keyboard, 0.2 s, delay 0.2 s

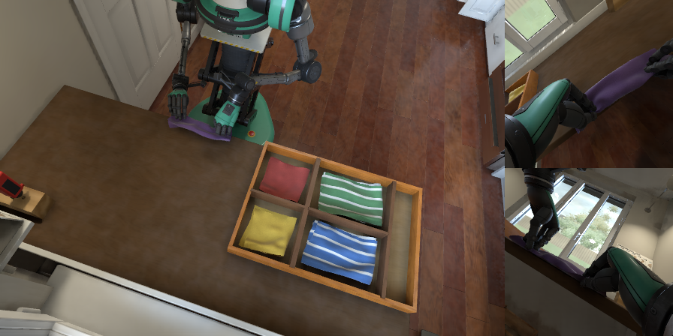R -209 1019 775, 10 38 -92, 4 -93 -38, 0, tips 15 35 127, 20 51 126, 2 50 127, -13 48 122, -28 49 109. L -62 1017 717, -17 98 -3, 46 11 88, 0, tips 15 -35 125, 22 -49 125, 4 -51 124, -12 -48 121, -27 -49 110. Base. Camera 1764, 6 88 47, 100 -7 0

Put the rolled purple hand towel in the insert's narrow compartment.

R> x1 L> d1 r1 w3
